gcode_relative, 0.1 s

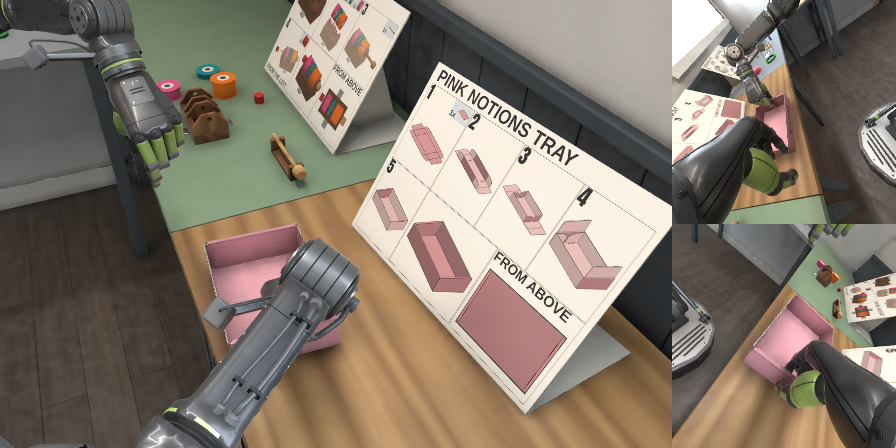R 493 -163 817, -1 -7 -100, 6 100 -7, 0, tips 16 44 123, 15 64 125, 6 45 62, -11 43 55, -22 42 50. L 397 130 935, -1 0 -100, -21 98 0, 15, tips 15 -26 125, 15 -67 125, 6 -43 74, -10 -40 66, -21 -39 60. Base. Camera 339 -647 1446, 32 70 -64, 91 -42 0

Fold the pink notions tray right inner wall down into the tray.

T1 G91 G1 X0.6 Y-0.4 Z17.4 A0.5 B-0.1 C0.0 S8.6
T1 M100 (thumb) -0.1 -11.8 0.2
T1 M100 (index) 0.0 4.2 -0.1
T1 M100 (middle) 0.0 0.1 1.9
T1 M100 (ring) 0.2 -1.1 2.2
T1 M100 (little) -0.4 -1.0 2.1
T2 G91 G1 X0.6 Y0.3 Z-0.2
